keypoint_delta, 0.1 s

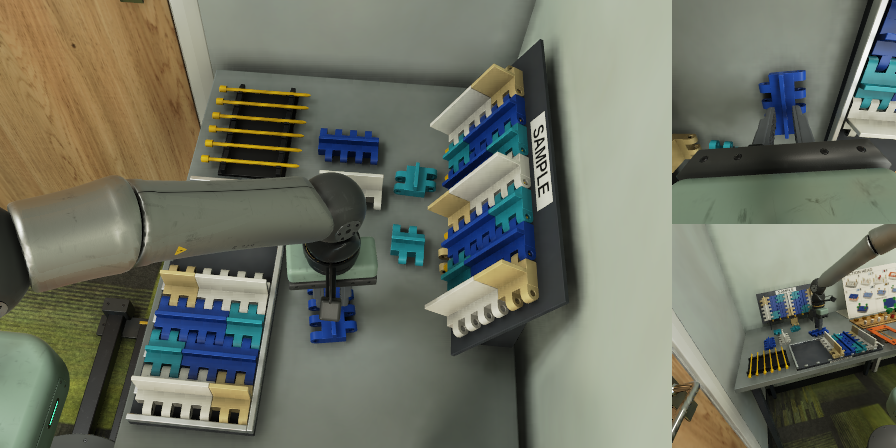R -3 832 409, 0 100 0, -100 0 -8, 22. Base. Camera 1695, 0 84 54, 100 0 0

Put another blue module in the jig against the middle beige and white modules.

R499513499500500500500500500 B500500500
